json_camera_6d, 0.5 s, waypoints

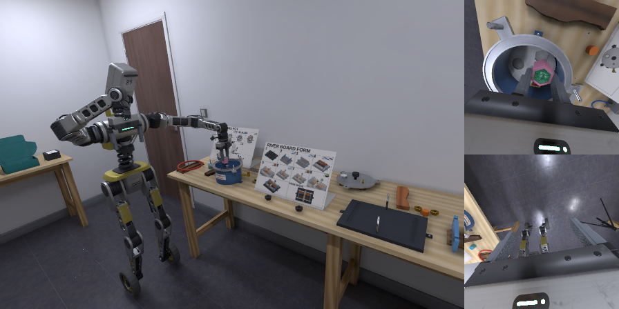R -451 -50 1059, 8 94 33, -63 31 -71, 110. L -48 22 1646, 8 94 33, 65 -31 70, 37. Base. Camera 699, -9 -94 -33
{"right": {"position": [-0.451, -0.050, 1.059], "rotation": [0.771, 0.146, -0.619, -0.631, 0.306, -0.713], "gripper": 0.110}, "left": {"position": [-0.048, 0.022, 1.646], "rotation": [-0.756, -0.158, 0.636, 0.650, -0.306, 0.696], "gripper": 0.037}, "base": [0.000, 0.000, 0.000]}

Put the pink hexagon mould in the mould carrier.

{"right": {"position": [-0.451, -0.050, 1.059], "rotation": [0.771, 0.146, -0.619, -0.631, 0.306, -0.713], "gripper": 0.110}, "left": {"position": [-0.042, 0.090, 1.670], "rotation": [-0.757, -0.158, 0.634, 0.648, -0.304, 0.698], "gripper": 0.027}, "base": [0.000, 0.000, 0.000]}
